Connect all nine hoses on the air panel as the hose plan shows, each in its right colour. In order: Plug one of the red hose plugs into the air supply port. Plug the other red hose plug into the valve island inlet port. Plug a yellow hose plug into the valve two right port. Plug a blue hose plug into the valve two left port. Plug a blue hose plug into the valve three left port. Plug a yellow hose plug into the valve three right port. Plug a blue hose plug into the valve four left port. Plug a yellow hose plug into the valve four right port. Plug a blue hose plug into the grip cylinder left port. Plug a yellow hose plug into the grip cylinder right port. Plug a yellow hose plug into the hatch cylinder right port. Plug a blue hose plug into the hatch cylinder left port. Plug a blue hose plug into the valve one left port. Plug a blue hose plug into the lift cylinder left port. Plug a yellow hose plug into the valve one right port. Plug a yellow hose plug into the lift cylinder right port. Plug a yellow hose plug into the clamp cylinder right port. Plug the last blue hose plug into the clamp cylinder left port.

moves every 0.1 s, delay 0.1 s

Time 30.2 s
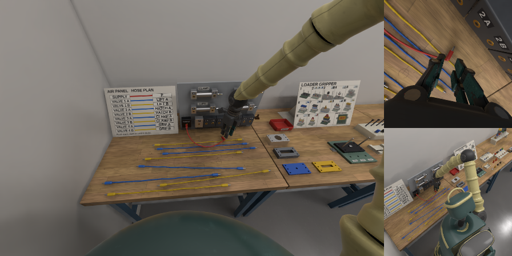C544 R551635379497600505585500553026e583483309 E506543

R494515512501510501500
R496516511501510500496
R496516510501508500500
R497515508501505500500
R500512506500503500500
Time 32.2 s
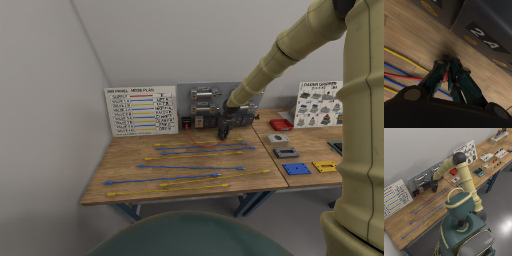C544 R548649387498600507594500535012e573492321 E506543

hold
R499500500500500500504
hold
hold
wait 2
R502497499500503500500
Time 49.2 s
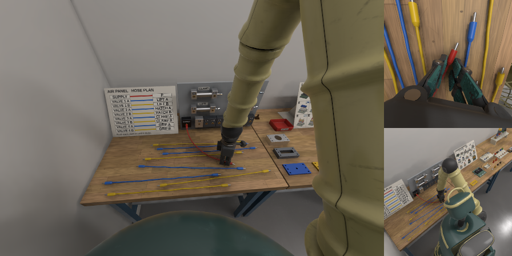C544 R543650342506600498476500403016e534478305 E506543

hold
hold
hold
hold
hold
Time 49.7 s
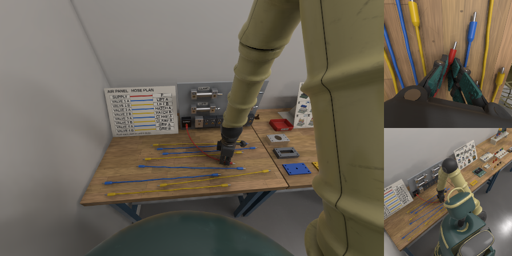C544 R543650342506600498476500403012e534478305 E506543

hold
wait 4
R498491501
R495482503
R493479504500497500500
R492481504500493500500e500489483
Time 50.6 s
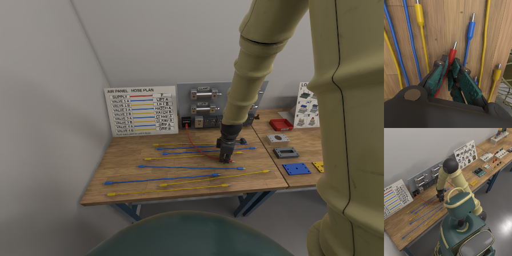C544 R542645343506600499477500403012e533476302 E506543

R492483507500489500500
R492485509500485499500
R493487509500483499500
R493488510500482500500
R494489511500482500500
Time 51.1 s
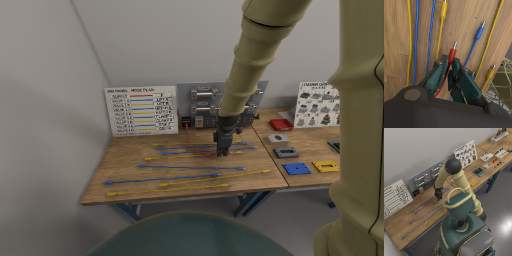C544 R538636347507600501502500400012e533471294 E506543

R494490511500482500500e511496498
R493491511500483500500
R493493511500483500500
R493495511500482500500
R493496512500482499500
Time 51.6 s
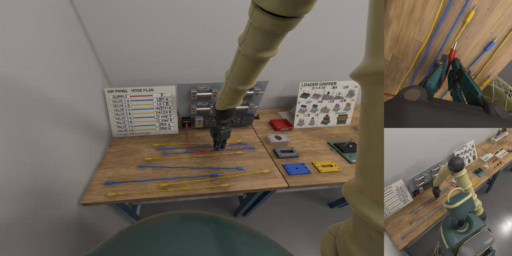C544 R534632353507600503535500406012e538469293 E506543

R493497512501483499500
R492498511501483500500
R492499510500483500500e514503506
R492500509500482500500
R490500509501482500500
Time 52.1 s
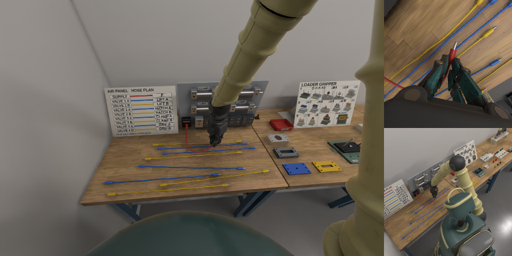C544 R531630359506600505564500423012e542470295 E506543

R489500508501483500500
R489500507500483500500
R489500508500482500500
R488500508501482500500
R487499508501483500500
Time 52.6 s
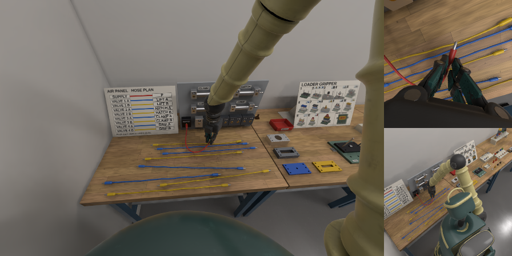C544 R525630363504600508586500449012e547471299 E506543

R487499509500483500500
R488500509500482500500
R488501510501482500500
R488501512501483500500
R488501514501484500500e514510514
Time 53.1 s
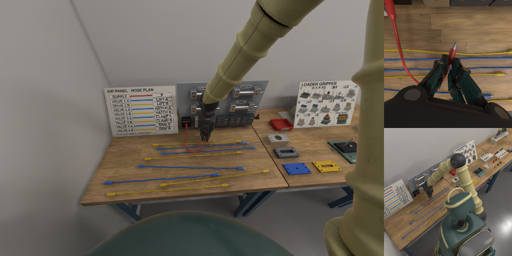C544 R518630369502600510598500480012e551474303 E506543

R489502518501485500500
R492505523500488500500
R493506526501490500500
R494506522501493500500
R496504515501496501500
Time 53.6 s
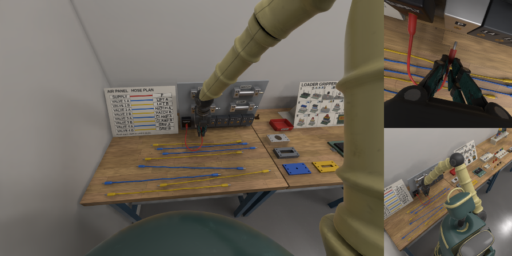C544 R513633380500599511600500504012e557481311 E506543

R498502508501498501500
hold
hold
R500499500
hold
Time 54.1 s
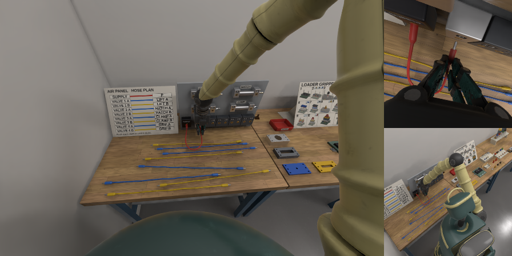C544 R512634383499599511600501507012e558484314 E506543

hold
hold
R500499502
R501498503
R501499503
R500500502
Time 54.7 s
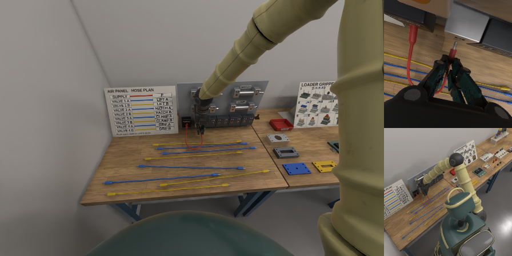C544 R513633384499599511600500507012e559484315 E506543

R499500501500500499500
R499500501
R499500502
R500500502
hold
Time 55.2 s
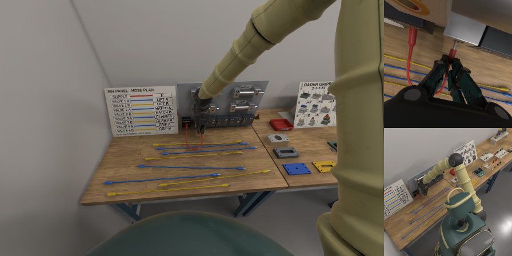C544 R513633385500599511600500507012e558485315 E506543

R500499501
R500499502
R500500503
R500500503
R500500503
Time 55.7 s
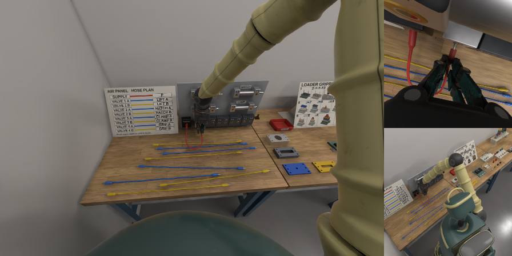C544 R513633386499599511600500507012e558485315 E506543

R500500503
R500500503
hold
hold
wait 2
R500500502
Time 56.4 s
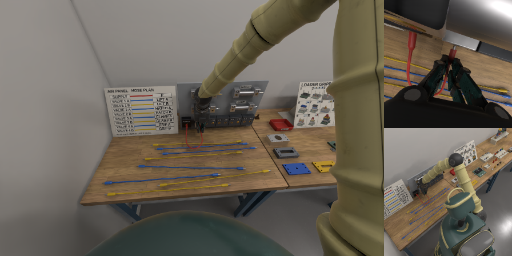C544 R513633387499599511600500507012e558485316 E506543

R500500503
R500500503
R500500503
R500500504
hold
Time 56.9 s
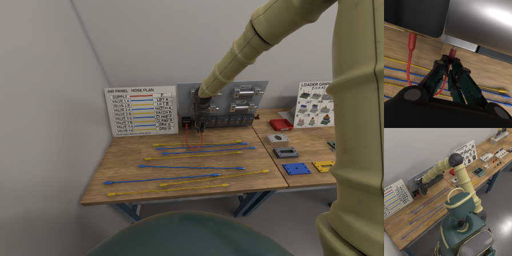C544 R512633387499599511600500507012e559486316 E506543

R500500504
R500500505
hold
R500500506
hold
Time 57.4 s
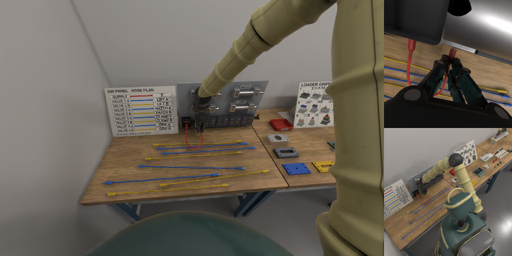C544 R512633388499599510600500507012e559486317 E506543

R500500506
R500500506
R500500506
R500501506
R500501506
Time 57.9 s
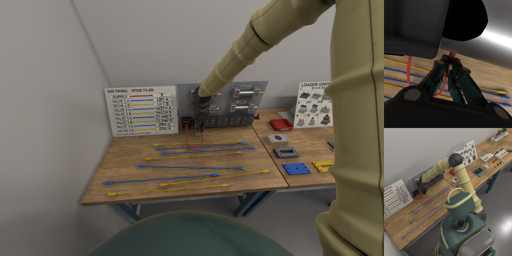C544 R512633389499599510600500507012e559487317 E506543

R500501507
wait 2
R500501504
R500501501
R500501499
R500501498
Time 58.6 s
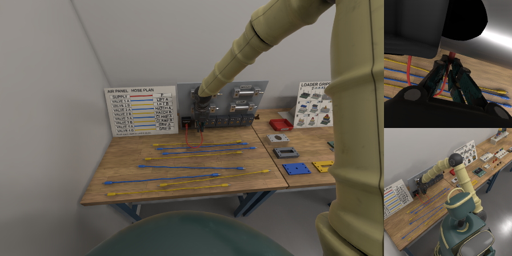C544 R512633389499599511600500507012e559486317 E506543

hold
hold
hold
R500500499499500500515
R500500500499500500512
hold
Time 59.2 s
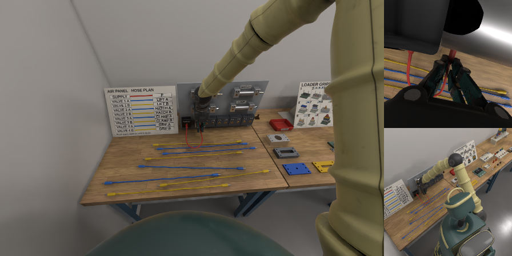C544 R512633388499599511600500507013e558486316 E506543

hold
R500498499
R500496498
R500492496
R500487495
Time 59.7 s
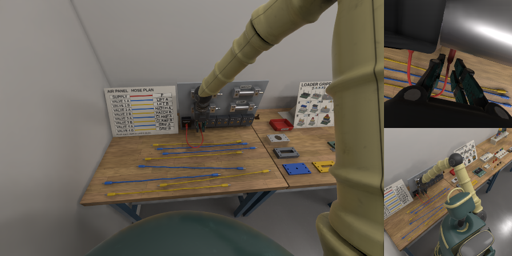C544 R513633388499599511600500507024e559486316 E506543

R500481493e509489488
R500478491
R500486494
R500495498
hold
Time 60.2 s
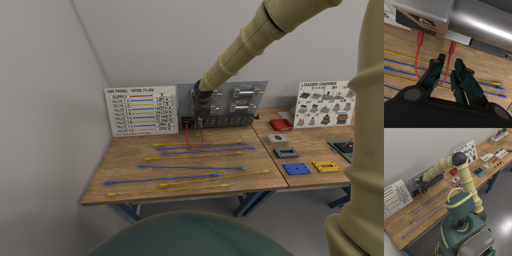C544 R513624385499599511600500507024e562480311 E506543

hold
R505500498500504500500
R511500497500508500500
R516500495499511500500
R519500494499513500504
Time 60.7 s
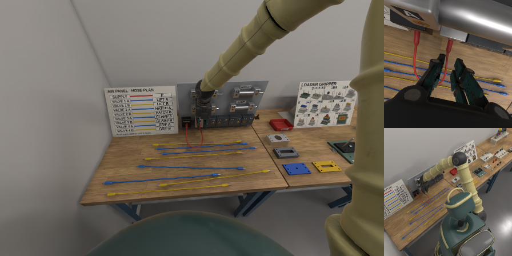C544 R515624384500599511600500501024e562480309 E506543

R522501494498515501500
R523502494498517501500
R525503494498517500500
R523502494498517500500e502497495
R522501496499517500500
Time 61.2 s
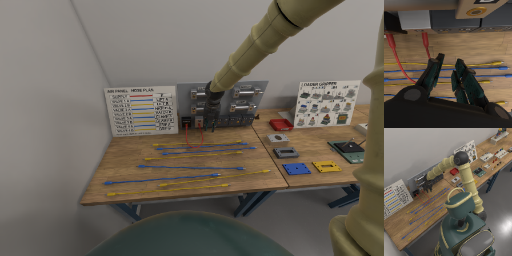C544 R527625381501600507596501472028e563477306 E506543

R523502497499517499500
R521503497499517499503
R520503497500517500500
R521504497500517500500e500499499
R521504498500517500496
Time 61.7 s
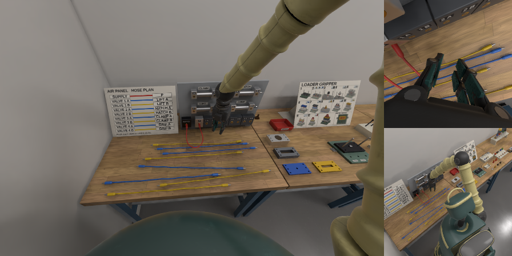C544 R539626379503600505582500443030e562475304 E506543

R521505499500517500500
R520506498500517499500
R519506497500517499500
R519506498500517500500
R519507499500517500500
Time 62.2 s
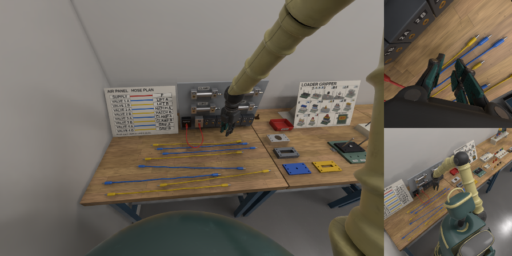C544 R550629378505600504559500419026e561476304 E506543

R519508499500517500500
R518509499500517499500
R517509499500517499500e499505506
R516508499500515500500
R514506500500513500500
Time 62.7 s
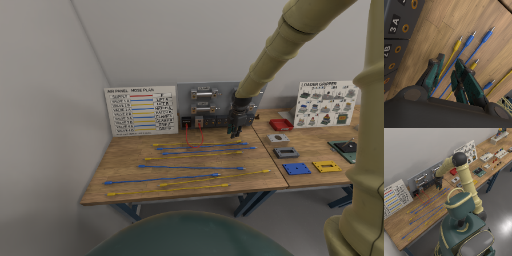C544 R560633377506600502533500406026e560478307 E506543

R510505500500510500500
R505503500500507500500
R503502499
hold
R500500500
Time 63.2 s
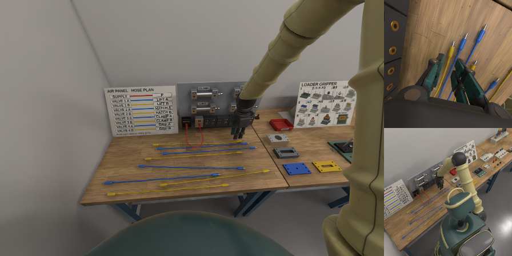C544 R565636377506600501514500401026e560479309 E506543

hold
hold
hold
R500504500500501500500
R500508500500501501503
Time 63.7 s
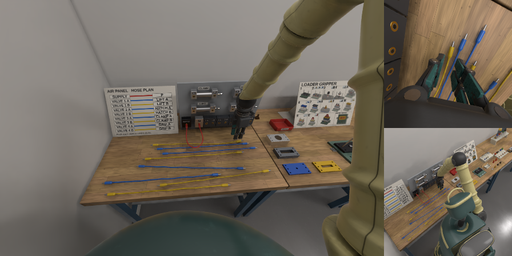C544 R566637377506600501514500401026e560479309 E506543

R500513500500500503500
R501516500499500504494
R501518500499501503500
R500517500500501502500
R499512500
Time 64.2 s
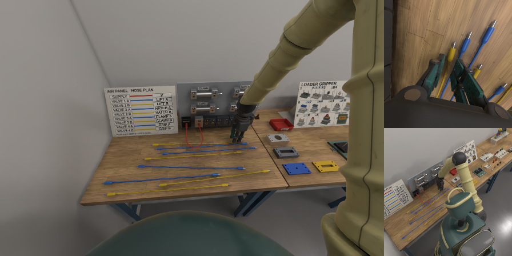C544 R566645377501600500513500401024e565484314 E506543

R500508500
R500503502
R499500504
R499499506
R500500506
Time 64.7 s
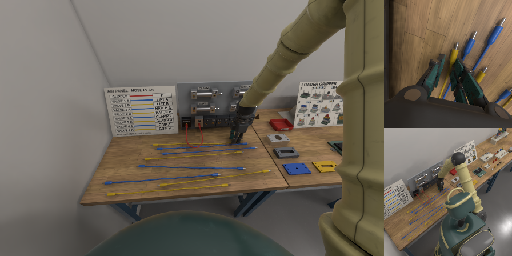C544 R566648378500600500513500401024e566487316 E506543

R500501506
R499501506
R499502503
R500503499501499498500
R499504498501499497500
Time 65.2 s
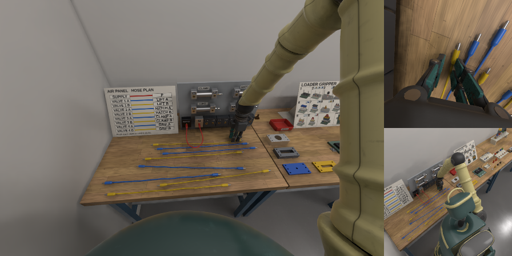C544 R566647381501600500513500401024e566487318 E506543

R499505499501500497500
R499505500500500497500
R499505500
R499505501
hold
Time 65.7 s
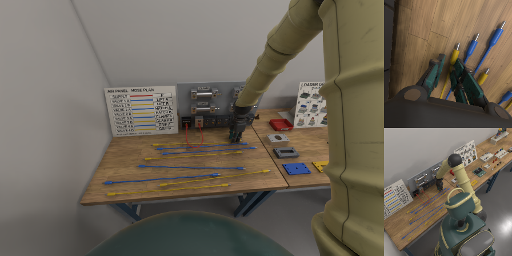C544 R566648380506600500513499401024e558487318 E506543

hold
hold
R499501501
R500498500
R501498498501502500500
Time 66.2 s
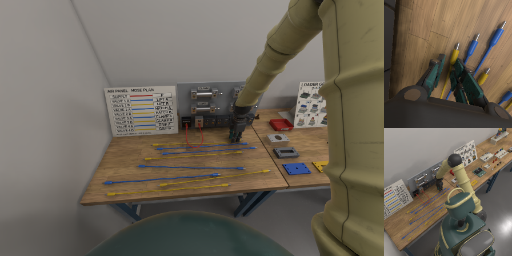C544 R565648380506600500513499401024e558487318 E506543

R501498497501505500500
R500499498
hold
hold
R500500499
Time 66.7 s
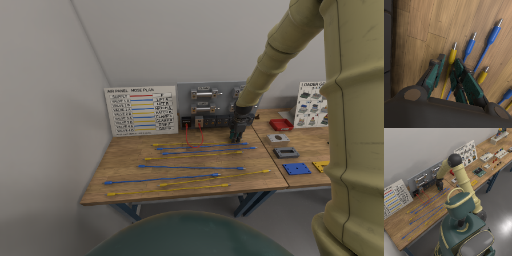C544 R566647379506600501509500400024e557487317 E506543

R499501498
R499502498
R500503499
hold
R500502500
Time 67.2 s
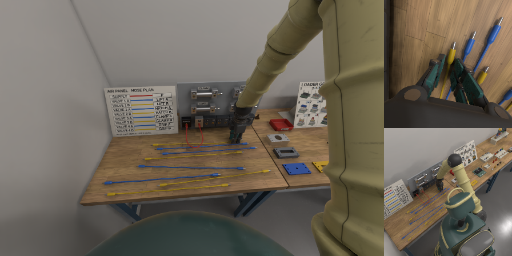C544 R566648379506600501509500400024e557487318 E506543

R499502500
R499502500
hold
hold
hold
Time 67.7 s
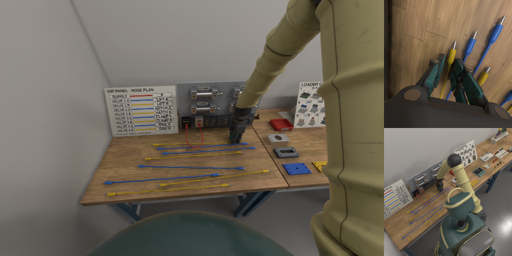C544 R566649379506600501509500400024e557488318 E506543

hold
R500500500500500500492
R499501500
hold
hold
R500500500500500500484
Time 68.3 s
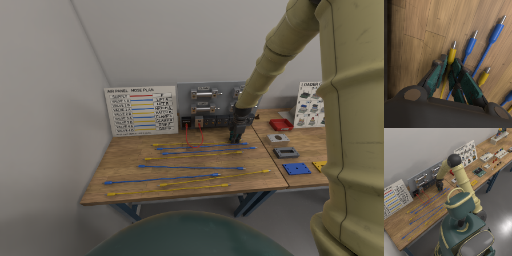C544 R565650379506600501509500400016e557488318 E506543

hold
hold
hold
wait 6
R500490500
R500481500
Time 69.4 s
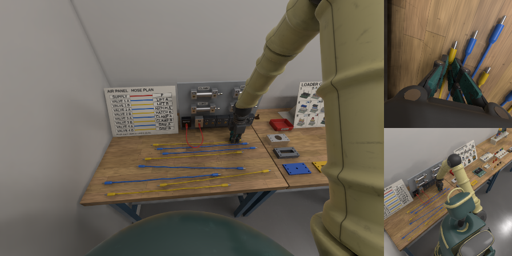C544 R565650379506600501509500400012e557488318 E506543

R500479499500497500500
R500483499500493500500
R499487500500489500500
R498490500500485499500e510493492
R497492499500483499500
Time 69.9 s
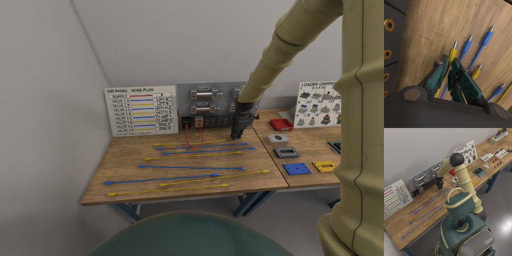C544 R565640379506600502518500402012e559482312 E506543

R497493498500483499500
R497494498500483499500
R496495499500483500500
R496496499501483500500
R496497499501483499500
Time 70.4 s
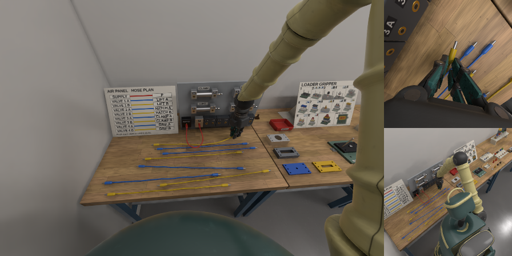C544 R564637378507600504549500413012e564479309 E506543

R495497499500483499500
R495497499500483499500
R496497500500483500500
R495497500500483500500
R495498501501483500500
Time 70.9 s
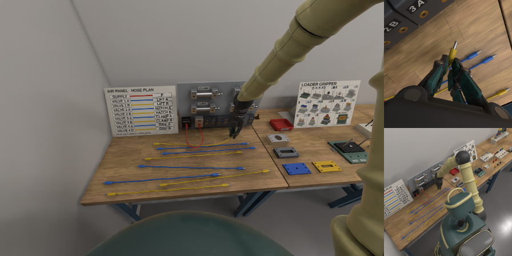C544 R562635378506600507574500433012e569478307 E506543

R495498501501483500500e516501498
R495497501500483500500
R496498501500483500500
R496498501500483500500
R495498502501483500500
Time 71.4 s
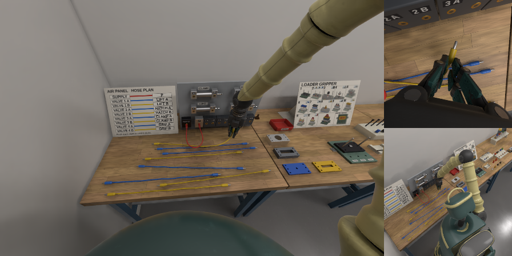C544 R559634378504600509591500458012e576479306 E506543

R494498502501483500500
R494499502500483500500
R494499503500483500500e520507502
R495500504500483500500
R496500506500487500500
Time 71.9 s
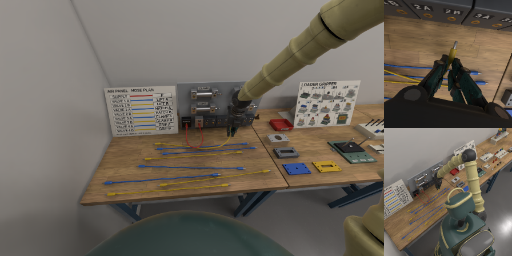C544 R556634379501599511600500492012e585481306 E506543

R496500509500492500500
R497500512500496500500
R498500514501498500500
R499500509
hold
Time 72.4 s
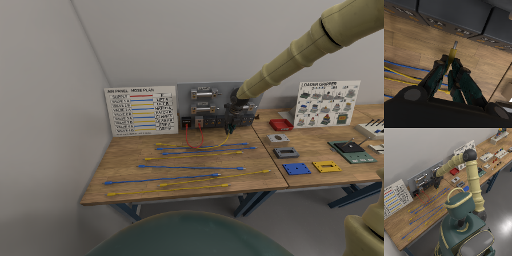C544 R554634385499599511600500507012e590485309 E506543

hold
R500500500
hold
hold
hold
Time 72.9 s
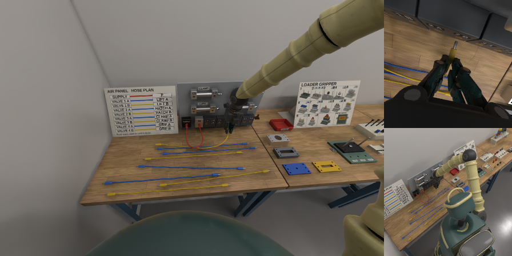C544 R554634386499599511600500507012e589485309 E506543

hold
hold
hold
hold
hold
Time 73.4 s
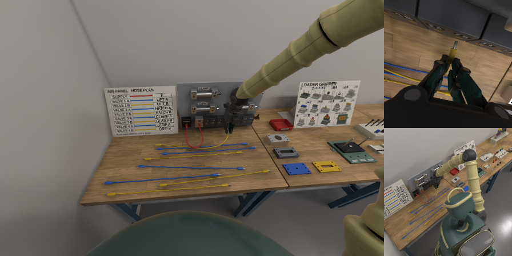C544 R554634386499599511600500507012e589485309 E506543

hold
R500499500
R500499502
R501498503
R501499503
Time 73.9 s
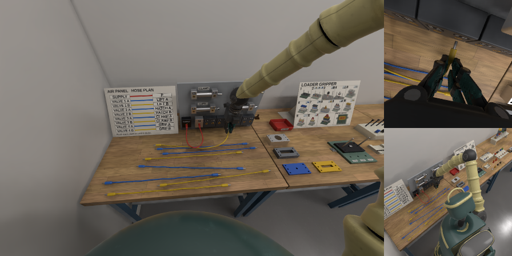C544 R555634386499599511600500507012e589485309 E506543

R500500502
R499500502
hold
R500500502
R500500502
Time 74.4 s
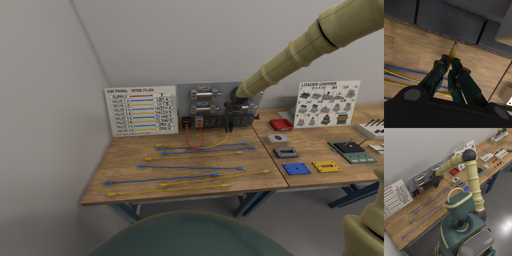C544 R555634388499599511600500507012e590486309 E506543

R500500502
R499499502
R499499502
R499500503500500500500
hold
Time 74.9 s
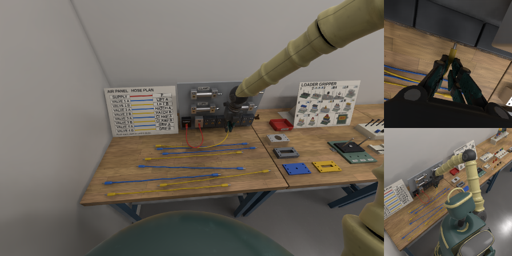C544 R555634389499599511600500507012e590486310 E506543

hold
hold
hold
R500500502
R500500503
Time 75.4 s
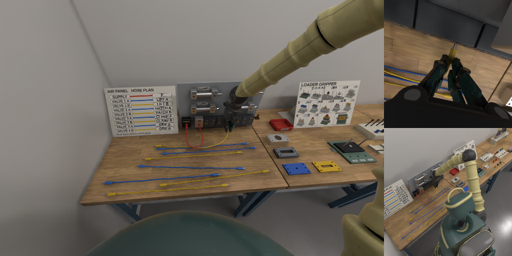C544 R555634389499599511600500507012e590487310 E506543

R499500504
R499500504
R499500503
R499500504
hold
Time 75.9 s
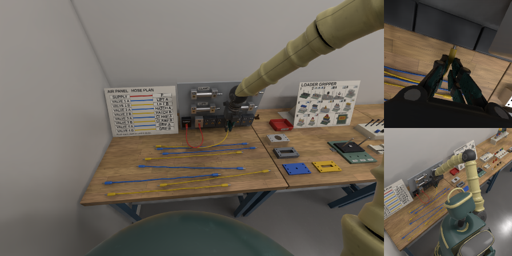C544 R555634390499599511600500507012e590487311 E506543

R499500505
R499500506
R499500506
R499500507
R499500507
